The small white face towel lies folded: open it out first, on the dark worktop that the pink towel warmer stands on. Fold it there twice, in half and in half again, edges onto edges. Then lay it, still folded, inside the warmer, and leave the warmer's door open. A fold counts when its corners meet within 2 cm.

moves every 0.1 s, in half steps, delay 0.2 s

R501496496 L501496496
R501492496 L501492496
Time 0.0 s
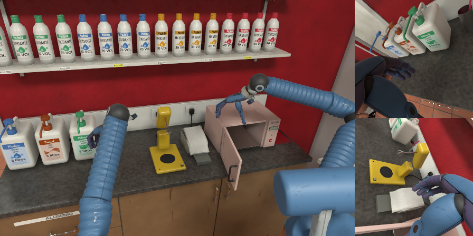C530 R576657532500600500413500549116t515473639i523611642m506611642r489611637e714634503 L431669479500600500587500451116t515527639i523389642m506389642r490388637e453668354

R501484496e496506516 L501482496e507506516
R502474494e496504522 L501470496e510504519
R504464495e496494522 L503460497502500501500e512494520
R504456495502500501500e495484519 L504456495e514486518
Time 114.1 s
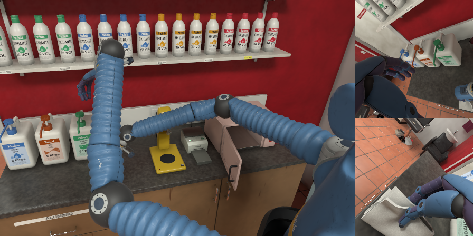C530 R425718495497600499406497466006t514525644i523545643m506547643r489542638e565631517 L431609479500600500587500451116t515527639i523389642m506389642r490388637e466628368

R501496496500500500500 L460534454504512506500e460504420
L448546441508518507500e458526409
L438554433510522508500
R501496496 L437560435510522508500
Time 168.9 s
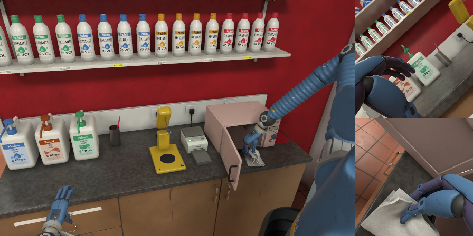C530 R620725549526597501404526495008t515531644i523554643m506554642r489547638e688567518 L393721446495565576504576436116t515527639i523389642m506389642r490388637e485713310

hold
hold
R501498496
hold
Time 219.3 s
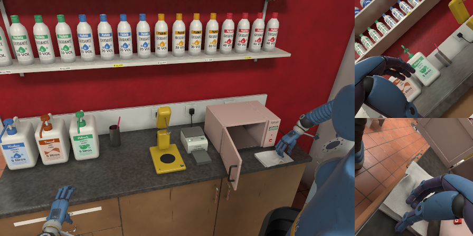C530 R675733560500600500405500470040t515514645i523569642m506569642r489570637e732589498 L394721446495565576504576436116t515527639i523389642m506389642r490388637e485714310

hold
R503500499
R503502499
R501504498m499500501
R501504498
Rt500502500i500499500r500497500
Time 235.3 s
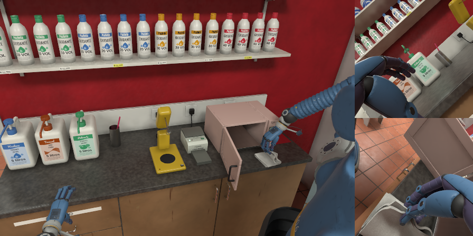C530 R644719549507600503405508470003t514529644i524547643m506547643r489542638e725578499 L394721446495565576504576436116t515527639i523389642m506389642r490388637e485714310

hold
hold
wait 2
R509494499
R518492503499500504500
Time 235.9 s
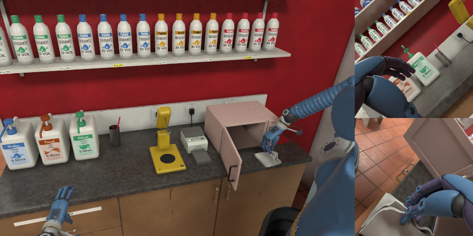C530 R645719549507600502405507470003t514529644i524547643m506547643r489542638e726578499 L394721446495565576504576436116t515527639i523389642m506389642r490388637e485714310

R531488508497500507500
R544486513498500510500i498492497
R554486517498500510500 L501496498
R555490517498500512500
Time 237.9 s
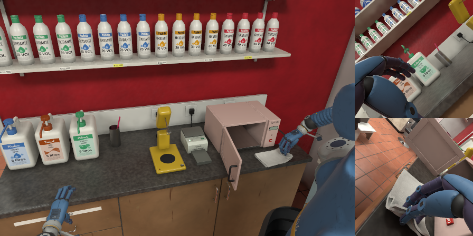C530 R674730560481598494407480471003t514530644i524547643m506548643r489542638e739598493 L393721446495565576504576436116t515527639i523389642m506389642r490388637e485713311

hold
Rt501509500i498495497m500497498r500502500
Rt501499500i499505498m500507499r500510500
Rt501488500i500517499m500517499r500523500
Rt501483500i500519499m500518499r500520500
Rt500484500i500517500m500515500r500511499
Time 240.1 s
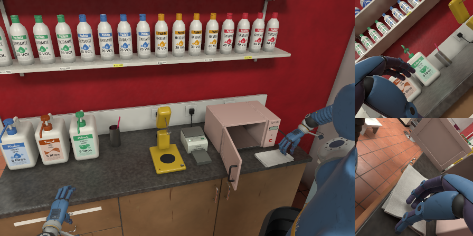C530 R679730561491600497405491470041t515513645i522569642m506569642r489570638e737594493 L393721446495565576504576436116t515527639i523389642m506389642r490388637e485713311

R518490503504500484500
R511478500504500489500
R494462493502498494500e499480491
R476450489501496496500e500478489
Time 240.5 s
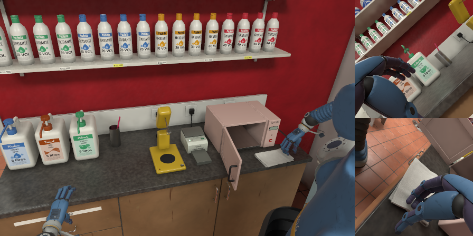C530 R684730563505600501405505470041t515513645i522569642m506569642r489570638e735587494 L393722446495565576504576436116t515527639i523389642m506389642r490388637e485713311

R465444484501494498500
R453450482
R438464478499496502500
R426478475
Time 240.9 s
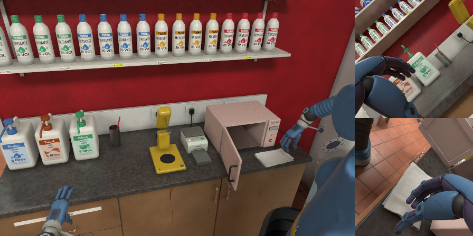C530 R679720561507600502406508467041t515513645i522569642m506569642r489570638e734581491 L393721446495565576504576436116t515527639i523389642m506389642r490388637e485713311

R423486472500498500500
R432490476
R452492481500498500500 L501496496
R475494488
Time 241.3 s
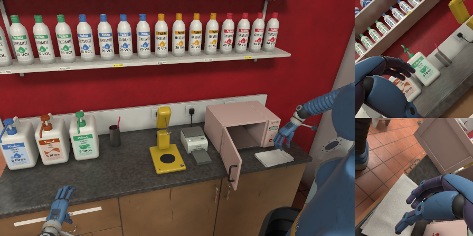C530 R666717557507600502406507466041t515513645i522569642m506569642r489570638e732579493 L393722446495565576504576436116t515527639i523389642m506389642r490388637e485713311

R490496492
hold
hold
R501496498
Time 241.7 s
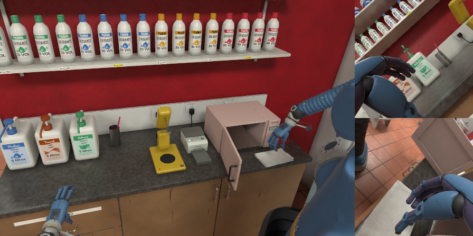C530 R659716554507600502407508465041t515513645i522569642m506569642r489570638e730578494 L394721446495565576504576436116t515527639i523389642m506389642r490388637e485714310

R499496497
R488498493
R472502489501500498500e492510514
R449508482501498496500
R430514477504498495500
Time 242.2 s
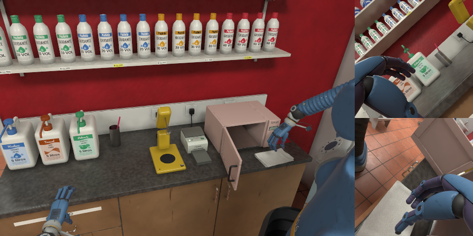C530 R657716554507600502407508465041t515513645i522569642m506569642r489570638e729578495 L394721446495565576504576436116t515527639i523389642m506389642r490388637e485714310

R420530473503496493500
R423546477503496493500
R441554481503496493500
R462552487504498495500
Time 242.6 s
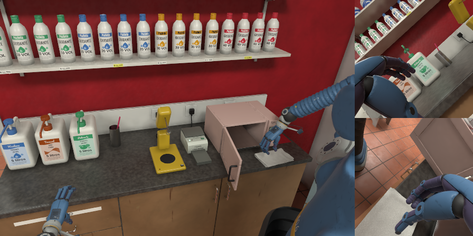C530 R645720550511599504408512464041t515513645i522569642m506569642r489570638e723579501 L394721446495565576504576436116t515527639i523389642m506389642r490388637e485714311

R482538491
R496522494
R500510496 L501496496
R501506498
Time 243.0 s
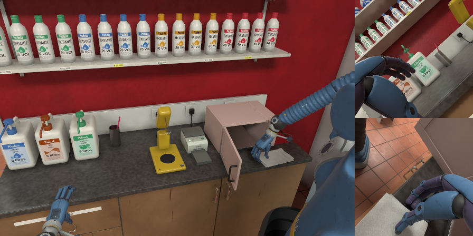C530 R636732548515599506409516462041t515513645i522569642m506569642r489570638e715585511 L394722446495565576504576436116t515527639i523389642m506389642r490388637e485714310

R501502498i501500500
Rt500501500
Ri501501501 L501496498
Rt500502500
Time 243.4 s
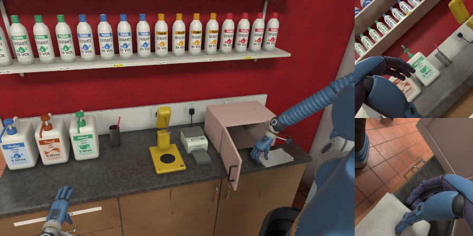C530 R636733547514599506409516462041t515512644i523568641m506569642r489570638e715586511 L394722446495564576504576436116t515527639i523389642m506389642r490388637e485714310

Rm500500501
Rt500503500i500499501m500497500r500496500
Rt500505500i500496501m500495500r500495500
R504502500500500500500t500505500m500495500r500495500
R506502500499500502500t500505500i500495500m500495500r500495500
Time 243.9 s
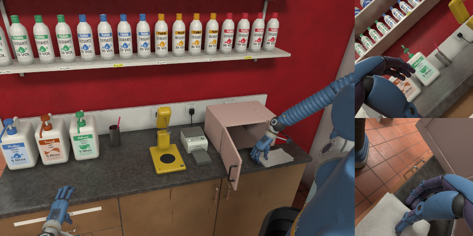C530 R636733547514599506409515462037t515515644i523567642m506566642r489567638e715586511 L393721446495565576504576436116t515527639i523389642m506389642r490388637e485714310

R509502499t500505500i500495500m500495500r500495500
R507502498499500502500t500505500i500495500m500495500r500495500
R507500498499500502500t500505500i500496500m500495500r500495500
R507500498t500505500i500495500m500495500r500495500
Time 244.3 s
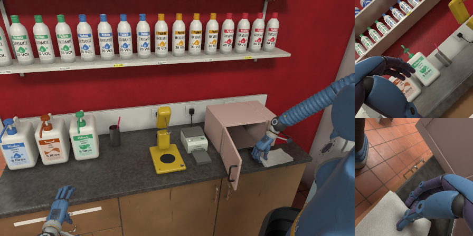C530 R637734548513599505408514462025t515520644i523560642m506560642r489560638e716587511 L394721446495565576504576436116t515527639i523389642m506389642r490388637e485714310

R507502498499500504500t500505500i500495500m500495500r500495500
R505502498t500505500i500495500m500495500r500495500
R505502498499500504500t500505500i500495500m500495500r500495500
R506502500t500505500i500495500m500495500r500495500
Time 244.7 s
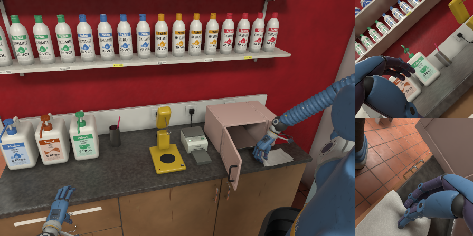C530 R637733548511599505408512462016t515523644i523555642m506554642r489554638e717587510 L393721445495565576504576436116t515527639i523389642m506389642r490388637e485714310

R506502500499498504500t500505500i500495500m500495500r500494500
R506502500499500504500t500505500i500494500m500494500r500494500
R507502498499500504500t500505500i500494500m500494500r500494500
R507504498499500504500t500501500i499493499m500493499r500494500
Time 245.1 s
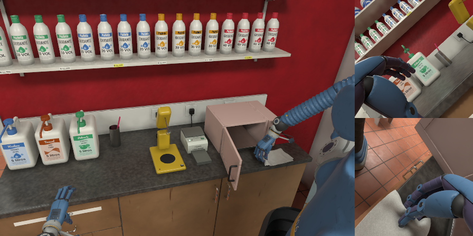C530 R638733549510599504408510462009t515525644i524550643m506550643r489547638e719588509 L393721446495565576504576436116t515527639i523389642m506389642r490388637e485714310

R506504500499500504500i499493499m500492498
R508504501499500504500t500505500i498496498m500496497e509520499
Rt500510500i498495497m500496497
R507504498499500502500t501514500i498494497m500496497
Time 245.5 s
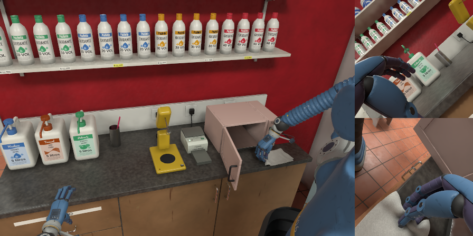C530 R639733549507600503408508462007t515524644i524545643m506546644r489542638e720589508 L393721446495565576504576436116t515527639i523389642m506389642r490388637e485714310

Ri498493497
hold
hold
R509498499499500502500
R513492501
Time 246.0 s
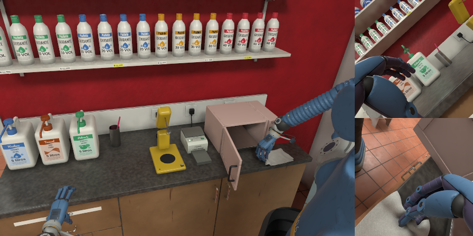C530 R639733549507600503408508462006t515526644i523546643m506547643r489542638e721589508 L393721446495565576504576436116t515527639i523389642m506389642r490388637e485714310

R519482505499500504500
R523470507498500506500
R527460508498502506500
R529458509498502506500
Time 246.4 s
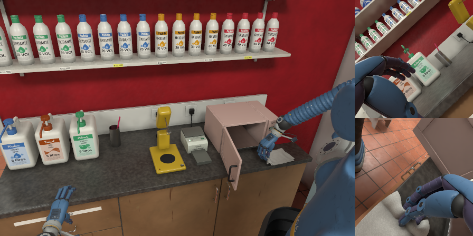C530 R642730551504600502408505462005t515526644i523546643m506547643r489542638e723588505 L394721446495565576504576436116t515527639i523389642m506389642r490388637e485714310

R528458511
R524464509499502504500 L501498498
R519472505499502504500
R514480503
